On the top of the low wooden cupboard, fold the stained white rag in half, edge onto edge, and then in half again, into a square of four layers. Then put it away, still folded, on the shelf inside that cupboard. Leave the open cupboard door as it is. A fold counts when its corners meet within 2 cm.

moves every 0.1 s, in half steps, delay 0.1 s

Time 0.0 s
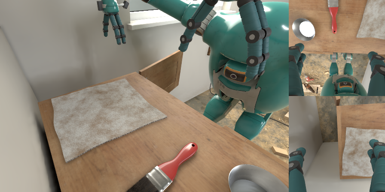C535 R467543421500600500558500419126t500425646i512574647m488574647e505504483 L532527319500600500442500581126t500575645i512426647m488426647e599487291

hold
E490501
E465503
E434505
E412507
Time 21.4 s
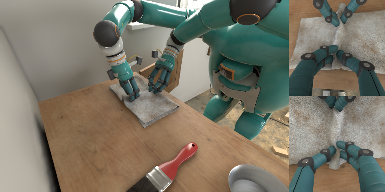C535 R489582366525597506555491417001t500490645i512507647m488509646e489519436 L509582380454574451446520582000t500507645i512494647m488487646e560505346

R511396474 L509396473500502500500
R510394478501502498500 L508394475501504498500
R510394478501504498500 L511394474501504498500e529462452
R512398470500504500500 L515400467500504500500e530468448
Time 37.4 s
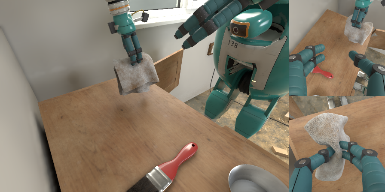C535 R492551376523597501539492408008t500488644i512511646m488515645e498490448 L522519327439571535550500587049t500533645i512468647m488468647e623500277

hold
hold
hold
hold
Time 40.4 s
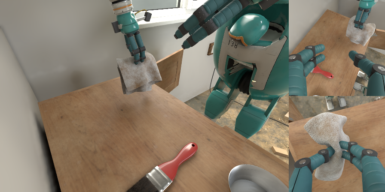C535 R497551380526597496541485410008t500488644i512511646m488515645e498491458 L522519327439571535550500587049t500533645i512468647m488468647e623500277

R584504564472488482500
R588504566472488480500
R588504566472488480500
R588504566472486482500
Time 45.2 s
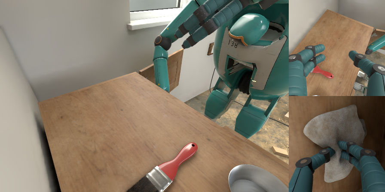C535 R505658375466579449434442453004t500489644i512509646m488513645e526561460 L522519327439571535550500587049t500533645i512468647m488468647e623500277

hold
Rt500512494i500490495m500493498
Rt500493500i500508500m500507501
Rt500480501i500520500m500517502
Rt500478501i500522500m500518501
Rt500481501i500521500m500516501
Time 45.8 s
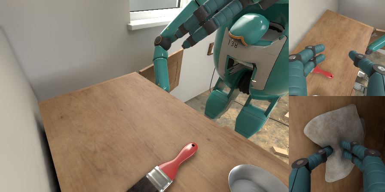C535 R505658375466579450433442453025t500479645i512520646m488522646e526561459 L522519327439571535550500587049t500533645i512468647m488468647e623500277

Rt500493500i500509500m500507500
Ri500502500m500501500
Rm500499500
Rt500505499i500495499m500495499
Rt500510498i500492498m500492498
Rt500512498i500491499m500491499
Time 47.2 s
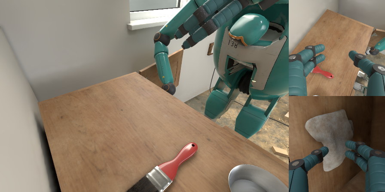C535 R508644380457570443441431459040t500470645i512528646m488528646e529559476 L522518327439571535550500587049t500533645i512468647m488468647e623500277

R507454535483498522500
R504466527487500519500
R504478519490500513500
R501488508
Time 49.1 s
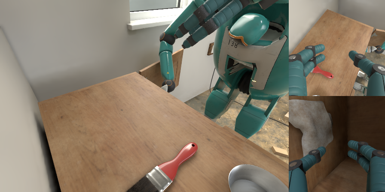C535 R498637384443548433460413471045t500468645i512530646m488531646e536561483 L522518327439571535550500587049t500533645i512468647m488468647e623500277

R405522473488500517500e501524436
R407522473490500517500e488516422
R414520476490500515500
R436516483492500511500
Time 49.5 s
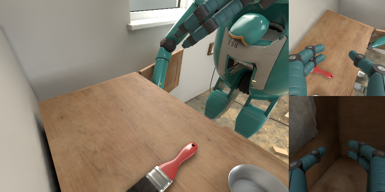C535 R478641378438535430471407479045t500468645i512530646m488531646e535566469 L522518327439571535550500587049t500533645i512468647m488468647e623500277

R455508488495502507500
R478504495497502504500
R492502499
R498502502
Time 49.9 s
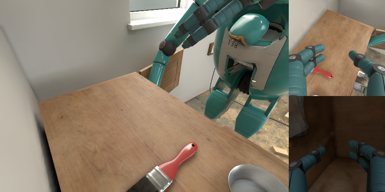C535 R470642376436529429476405483045t500468645i512530646m488531646e533566456 L522518327439571535550500587049t500533645i512468647m488468647e623500277

hold
hold
hold
R523494495503500496500t500492500i500508500m500507500
R546486486505500493500
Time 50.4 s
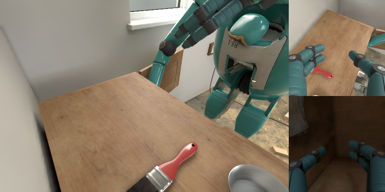C535 R471642376436530429474405482047t500467645i512531646m488532646e533567458 L522519327439571535550500587049t500533645i512468647m488468647e623500277

R571478481508500489500
R588472477508498487500m500503500e533510559
R592474488510498483500e517500553
R587484499515498480500e494486542
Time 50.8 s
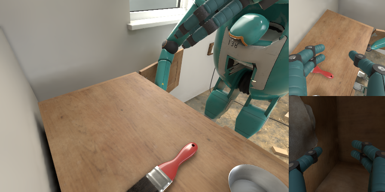C535 R489637372440541431465409476060t500461645i512538646m488537646e539568470 L522518327439571535550500587049t500533645i512468647m488468647e623500277

R579506513517498476500e482480528
R568522521520500474500
R550532521517500478500
R528536516512500483500
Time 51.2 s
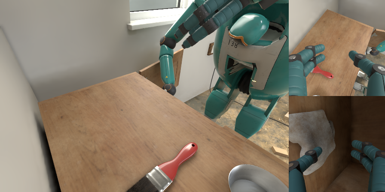C535 R503640375448558437451420466060t500461645i512538646m488538646e536565474 L522518327439571535550500587049t500533645i512468647m488468647e623500277

R513526508
hold
hold
hold
hold
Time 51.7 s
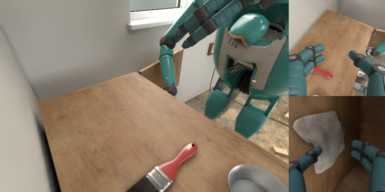C535 R505644377452563439447424463060t500461645i512538646m488538646e535565474 L522518327439571535550500587049t500533645i512468647m488468647e623500277

R489508492502500498500
R478516485
R476518483
R482520485
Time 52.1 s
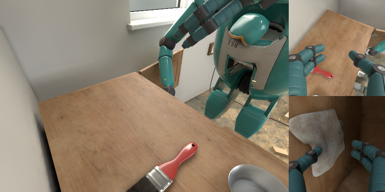C535 R502647374452564440447424462060t500461645i512538646m488538646e535565470 L522519327439571535550500587049t500533645i512468647m488468647e623500277

R484520486
R482520485
R482520485
R485518488
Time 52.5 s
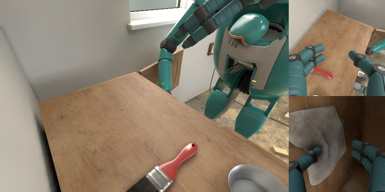C535 R498651372452564440447424463060t500461645i512538646m488538646e535567466 L522518327439571535550500587049t500533645i512468647m488468647e623500277

R493510493
hold
hold
R500502500
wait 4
R503502504
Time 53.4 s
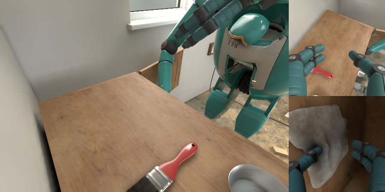C535 R497653370452564440446424462059t500461645i512538646m488538646e536568462 L522519327439571535550500587049t500533645i512468647m488468647e623500277

R507502509
R512502514
R514502516t500498501
R516502516
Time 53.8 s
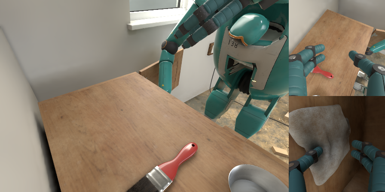C535 R499653373452564440446424462058t500462645i512538646m488538646e538568465 L522519327439571535550500587049t500533645i512468647m488468647e623500277

R514502516
R514502514500498500500t500497500
R511500511
Rt500496500
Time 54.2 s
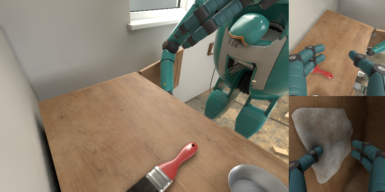C535 R502653376453564439447424462058t500463646i512538646m488538646e539569468 L522519327439571535550500587049t500533645i512468647m488468647e623500277

hold
Rt500496500
hold
R500498500t500496500
R500482500
R502466502
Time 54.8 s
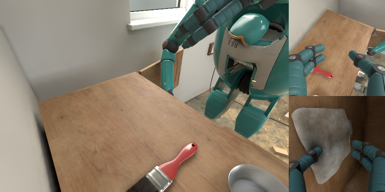C535 R502653376453564439447424462060t500461645i512538646m488538646e539569469 L522519327439571535550500587049t500533645i512468647m488468647e623500277

R507454511
R515448520500500502500t500501500
R529450538498502502500t500502500
R541452554496500503500e509478570
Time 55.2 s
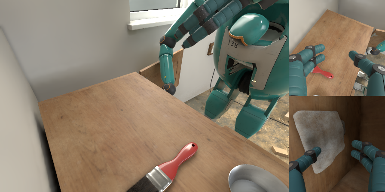C535 R506641381452563439447424463062t500459646i512538646m488538646e536563479 L522518327439571535550500587049t500533645i512468647m488468647e623500277

R543456558t500502500
R540462552497500504500
R529472538
R521482527
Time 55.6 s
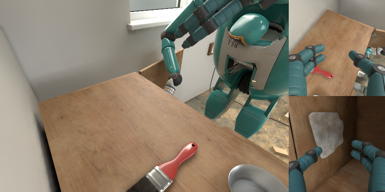C535 R514634391451561438449422464060t500461646i512538646m488538646e538559490 L522518327439571535550500587049t500533645i512468647m488468647e623500277

R510490513
hold
hold
hold
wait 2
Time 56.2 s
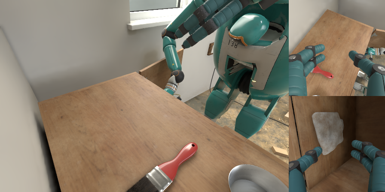C535 R516632394450561438449422464060t500461646i512538646m488538646e540558494 L522518327439571535550500587049t500533645i512468647m488468647e623500277

R500498500
hold
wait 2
R481504493497500504500
R459510487493500507500e500510484
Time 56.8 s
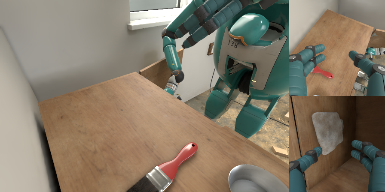C535 R515632393450561438449422464060t500461646i512538646m488538646e540558494 L522518327439571535550500587049t500533645i512468647m488468647e623500277

R436516477490500513500e501518474
R419520471490500517500e507526465
R409522468488500517500e514534455
R405520467485500518500e519538446
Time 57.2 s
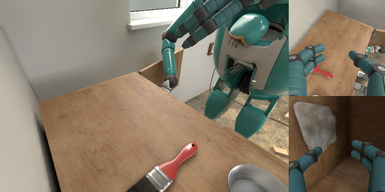C535 R503634389445552435456416469060t500461646i512538646m488538646e541562489 L522519327439571535550500587049t500533645i512468647m488468647e623500277

R407524469488500517500e507532434
R407528471490502517500e478518420
R409524470490502517500e458502406
R417520471488500515500e459496400
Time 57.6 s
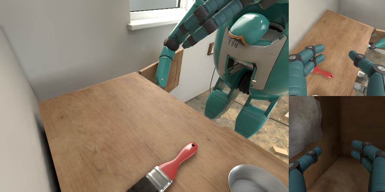C535 R482639382439538431468408478060t500461646i512538646m488538646e540568475 L522518327439571535550500587049t500533645i512468647m488468647e623500277

R436510477490500511500e473496412
R459512489495500507500
R478504495
hold
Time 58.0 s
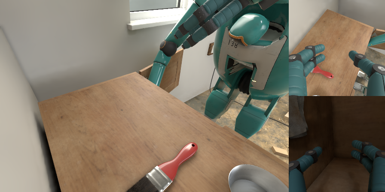C535 R468642377436527428477404484060t500461646i512538646m488538646e534567454 L522518327439571535550500587049t500533645i512468647m488468647e623500277

R500502502
hold
hold
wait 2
R500500502
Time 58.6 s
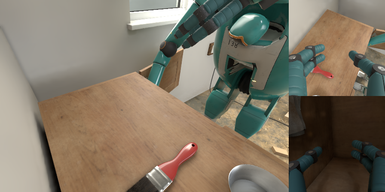C535 R467642377436528428477404484060t500461646i512538646m488538646e534567455 L522519327439571535550500587049t500533645i512468647m488468647e623500277

hold
hold
hold
R517498508500500498500
R538494519503500496500
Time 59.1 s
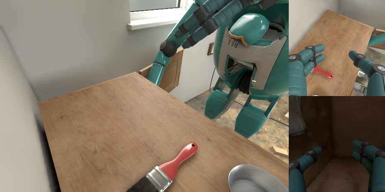C535 R467642377436528428477404484060t500461646i512538646m488538646e534567455 L522519327439571535550500587049t500533645i512468647m488468647e623500277

R559490530505500493500
R574484536507500491500
R585480542507500491500
R587478542507498491500
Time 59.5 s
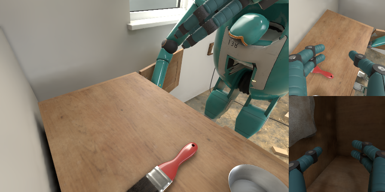C535 R479640383437534430471406480060t500461646i512538646m488538646e539568472 L522518327439571535550500587049t500533645i512468647m488468647e623500277

R589480540507498491500
R589480542507498491500e531482571
R589480542508500489500e518474565
R587482542508500489500e516472559
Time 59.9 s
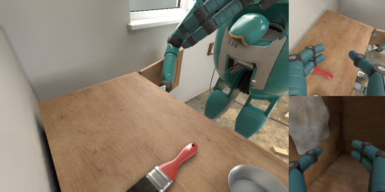C535 R498636393441542432465410475060t500461646i512538646m488538646e549566490 L522518327439571535550500587049t500533645i512468647m488468647e623500277

R582484539505500491500e517476551
R572484536505500493500e517478543
R555490527505498495500
R534492517503498496500
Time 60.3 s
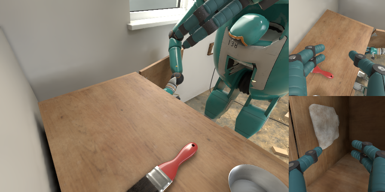C535 R518632402444551434457415470060t500461646i512538646m488538646e553560502 L522519327439571535550500587049t500533645i512468647m488468647e623500277

R517498508
R506498501
hold
R500500500
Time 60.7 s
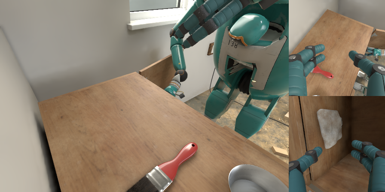C535 R521632403445552434456416469060t500461646i512538646m488538646e554559504 L522518327439571535550500587049t500533645i512468647m488468647e623500277

hold
hold
hold
hold
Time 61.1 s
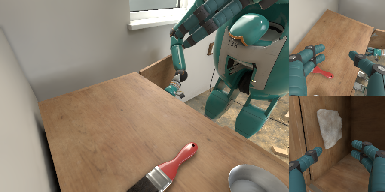C535 R521632403445552434456415469060t500461646i512538646m488538646e554559504 L522519327439571535550500587049t500533645i512468647m488468647e623500277

hold
hold
hold
hold
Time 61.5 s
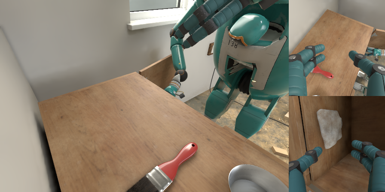C535 R521632403445552434456415469060t500461646i512538646m488538646e554559504 L522519327439571535550500587049t500533645i512468647m488468647e623500277

done
